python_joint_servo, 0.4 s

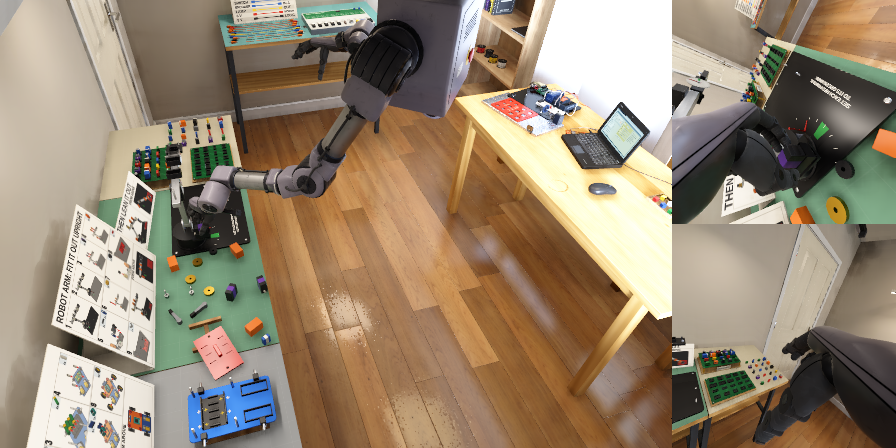R joints -8 14 136 10 -64 29, 473 -277 1247, 43 27 -86, 90 -22 38, 96, tips 15 -12 123, 26 105 124, 5 106 125, -16 106 122, -40 102 103. L joints 21 3 56 27 -40 -75, 591 277 917, 31 29 -91, -62 78 4, 34, tips 15 -22 124, 23 -71 125, 5 -71 125, -11 -40 65, -27 -38 59. Torso joints 795. Base. Camera -249 1075 1947, 30 -66 -69, -91 -42 0
right.servo_j([-0.139, 0.247, 2.372, 0.177, -1.118, 0.505])
right.gripper.move(0.096)
right.move_thumb(0.015, -0.012, 0.123)
right.move_index(0.026, 0.105, 0.124)
right.move_middle(0.005, 0.106, 0.125)
right.move_ring(-0.016, 0.106, 0.122)
right.move_little(-0.040, 0.102, 0.103)
left.servo_j([0.366, 0.058, 0.977, 0.471, -0.702, -1.313])
left.gripper.move(0.034)
left.move_thumb(0.015, -0.022, 0.124)
left.move_index(0.023, -0.071, 0.125)
left.move_middle(0.005, -0.071, 0.125)
left.move_ring(-0.011, -0.040, 0.065)
left.move_little(-0.027, -0.038, 0.059)
torso.move(0.795)
base.move(0.000, 0.000, 0.000)

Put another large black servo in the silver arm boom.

right.servo_j([-0.140, 0.247, 2.373, 0.177, -1.118, 0.506])
left.servo_j([0.123, 0.048, 1.402, 0.272, -0.758, -0.813])
left.gripper.move(0.045)
left.move_thumb(0.015, -0.016, 0.124)
left.move_index(0.024, -0.077, 0.125)
left.move_middle(0.005, -0.077, 0.125)
